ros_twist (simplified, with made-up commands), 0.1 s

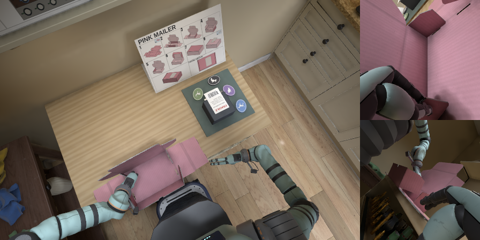R 258 -257 858, 23 66 -71, 23 68 70, 81, tips 13 -11 103, 17 89 104, 4 90 105. L 371 134 918, 17 14 -98, -65 76 -1, 0, tips 12 -33 104, 14 -41 105, 5 -38 53. Base. Camera 262 -54 1940, 24 -12 -96, -45 -89 0

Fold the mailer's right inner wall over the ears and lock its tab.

right_twist: {linear: {x: 0.000, y: -0.018, z: -0.046}, angular: {x: 0.00, y: 0.00, z: 0.00}}
right_gripper: {position: 0.081}
right_thumb: {thumb_x: 0.000, thumb_y: 0.000, thumb_z: 0.000}
right_index: {index_x: 0.000, index_y: 0.000, index_z: 0.000}
right_middle: {middle_x: 0.000, middle_y: 0.000, middle_z: 0.000}
left_twist: {linear: {x: 0.000, y: 0.000, z: 0.000}, angular: {x: 0.00, y: 0.00, z: 0.00}}
left_gripper: {position: 0.000}
left_thumb: {thumb_x: 0.000, thumb_y: 0.000, thumb_z: 0.000}
left_index: {index_x: 0.000, index_y: 0.000, index_z: 0.000}
left_middle: {middle_x: 0.000, middle_y: 0.000, middle_z: 0.000}
cmd_vel: {linear: {x: 0.000, y: 0.000}, angular: {z: 0.00}}
